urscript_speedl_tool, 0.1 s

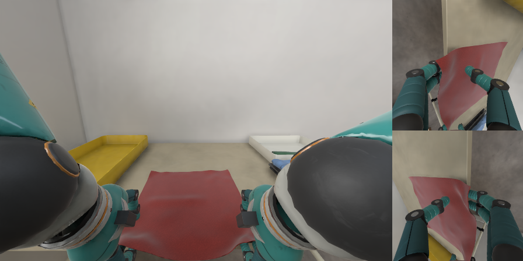R 101 253 215, -1 82 58, 1 58 -82, 31, tips 0 -24 145, 12 24 146, -12 24 146. L -125 252 215, 0 82 58, 0 -58 82, 28, tips 0 23 145, 12 -22 146, -12 -23 146. Base. Head 0 14. Camera 286, 0 25 97, 100 0 0

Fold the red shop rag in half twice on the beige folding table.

speedl(in_tool([0.009, 0.036, -0.001, 0.00, 0.00, 0.00]), a=5) # right
rq_move(207) # right
set_thumb([0.000, 0.013, -0.009]) # right
set_index([0.000, -0.011, -0.009]) # right
set_middle([0.000, 0.000, 0.000]) # right
speedl(in_tool([0.000, -0.022, -0.003, 0.00, 0.00, 0.00]), a=5) # left
rq_move(213) # left
set_thumb([0.000, 0.000, 0.000]) # left
set_index([0.000, 0.011, 0.007]) # left
set_middle([0.000, 0.000, 0.000]) # left
set_base([0.000, 0.000, 0.00])
set_head([0.00, 0.00])
